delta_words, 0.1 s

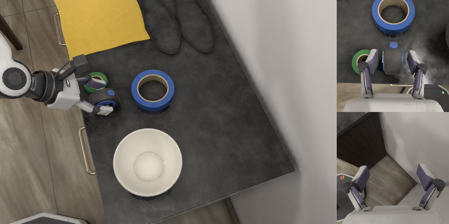R 232 442 -322, 31 67 67, 92 -4 -39, 96. L -140 594 296, 64 74 22, 32 0 -95, 62. Camera 644, 3 92 40, 100 -3 0

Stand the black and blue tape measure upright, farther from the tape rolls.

R right 0 tipaway 0 L down 4 tipaway 0
